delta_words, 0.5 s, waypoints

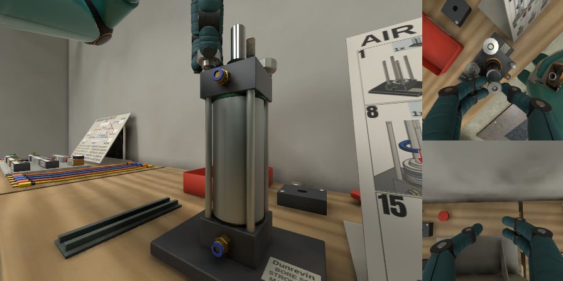R 500 -138 148, 20 94 28, 83 -1 -56, 33, tips 0 -26 145, 12 24 146, -12 24 146. L -3 -95 176, 0 100 -1, 5 -1 -100, 21, tips 0 22 146, 12 -17 146, -12 -14 146. Base. Head 34 0. Camera 127, 0 0 100, 100 0 0

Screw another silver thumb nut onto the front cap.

R away 1 open 1t500500500i500500500m500500500 L left 1 up 1 away 37 ccw 9 open 68t500538498i500463500m500464501 B500500500
